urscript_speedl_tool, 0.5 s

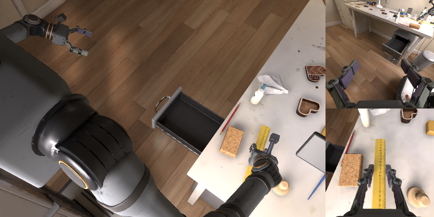R 369 939 325, 27 77 58, 90 1 -43, 33. L -291 902 778, 91 42 -4, 2 -14 -99, 106. Camera 1747, 2 89 46, 100 -2 0

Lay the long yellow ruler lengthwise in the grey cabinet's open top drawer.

speedl(in_tool([0.074, -0.112, 0.018, -0.44, -0.08, 0.56]), a=5) # right
rq_move(255) # right
speedl(in_tool([0.000, 0.000, 0.000, 0.00, 0.00, 0.00]), a=5) # left
rq_move(0) # left
